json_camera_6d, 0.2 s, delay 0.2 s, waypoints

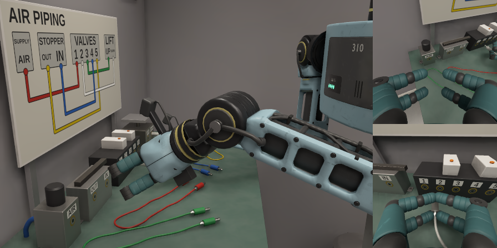R -122 99 905, -91 38 13, 3 -25 97, 0, tips 19 -4 109, 19 6 110, -19 10 110, -19 -9 110. L -97 92 556, -70 45 56, 52 -22 83, 22, tips 19 19 109, 19 -19 109, -19 -19 109, -19 19 109. Base. Camera 380, 0 -97 -25
{"right": {"position": [-0.122, 0.099, 0.905], "rotation": [-0.403, -0.888, -0.220, 0.031, -0.254, 0.967], "gripper": 0.000, "thumb": [0.019, -0.004, 0.109], "index": [0.019, 0.006, 0.110], "middle": [-0.019, 0.010, 0.110], "ring": [-0.019, -0.009, 0.110]}, "left": {"position": [-0.097, 0.092, 0.556], "rotation": [-0.495, -0.865, 0.079, 0.518, -0.221, 0.826], "gripper": 0.022, "thumb": [0.019, 0.019, 0.109], "index": [0.019, -0.019, 0.109], "middle": [-0.019, -0.019, 0.109], "ring": [-0.019, 0.019, 0.109]}, "base": [0.000, 0.000, 0.000]}

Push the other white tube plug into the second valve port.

{"right": {"position": [-0.123, 0.099, 0.905], "rotation": [-0.406, -0.887, -0.220, 0.035, -0.256, 0.966], "gripper": 0.000, "thumb": [0.019, 0.005, 0.103], "index": [0.019, -0.008, 0.098], "middle": [-0.019, -0.004, 0.099], "ring": [-0.019, 0.005, 0.098]}, "left": {"position": [-0.097, 0.091, 0.557], "rotation": [-0.495, -0.865, 0.081, 0.518, -0.220, 0.826], "gripper": 0.021, "thumb": [0.019, 0.019, 0.109], "index": [0.019, -0.019, 0.109], "middle": [-0.019, -0.019, 0.109], "ring": [-0.019, 0.020, 0.109]}, "base": [0.000, 0.000, 0.000]}
